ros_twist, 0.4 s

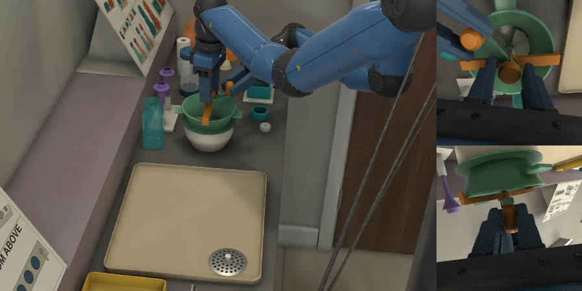R 421 -250 146, 63 70 -35, -74 67 0, 24. L 468 -211 148, 0 0 -100, 20 98 0, 36. Base. Camera 225 1248 1034, 12 -81 -58, -99 -16 3

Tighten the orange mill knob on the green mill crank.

right_twist: {linear: {x: 0.000, y: 0.000, z: 0.000}, angular: {x: 0.00, y: 0.00, z: 0.00}}
right_gripper: {position: 0.024}
left_twist: {linear: {x: -0.002, y: -0.001, z: -0.001}, angular: {x: 0.00, y: 0.00, z: 0.00}}
left_gripper: {position: 0.026}
cmd_vel: {linear: {x: 0.000, y: 0.000}, angular: {z: 0.000}}
